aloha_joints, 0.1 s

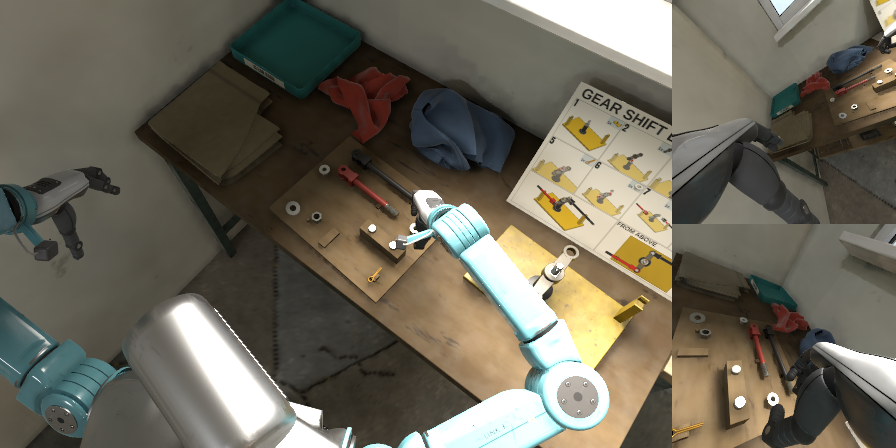R joints 115 58 -82 107 83 -68 41, 594 -215 934, -5 17 -98, 97 25 -1, 24, tips 16 20 106, 17 73 107, 6 43 74. L joints 158 61 -71 115 110 -114 59, 379 278 1160, 0 0 -100, -100 0 0, 96, tips 15 12 123, 21 -106 124, 4 -106 125. Torso joints 134. Base. Camera 138 -220 1830, 42 16 -89, 25 -97 -5
[2.761, 1.073, -1.243, 2.005, 1.925, -1.998, 1.029, 1.00, 0.015, 0.012, 0.123, 0.021, -0.106, 0.124, 0.004, -0.106, 0.125, 2.009, 1.005, -1.424, 1.865, 1.456, -1.185, 0.710, 0.24, 0.016, 0.020, 0.106, 0.017, 0.073, 0.107, 0.006, 0.043, 0.074, 0.134, 0.000, 0.000, 0.000]

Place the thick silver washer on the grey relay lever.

[2.769, 1.067, -1.239, 1.995, 1.928, -2.005, 1.027, 1.00, 0.015, 0.012, 0.123, 0.021, -0.106, 0.124, 0.004, -0.106, 0.125, 2.035, 0.866, -1.497, 1.912, 1.287, -1.198, 1.099, 0.29, 0.016, 0.017, 0.106, 0.016, 0.076, 0.107, 0.006, 0.044, 0.075, 0.132, 0.000, 0.000, 0.000]
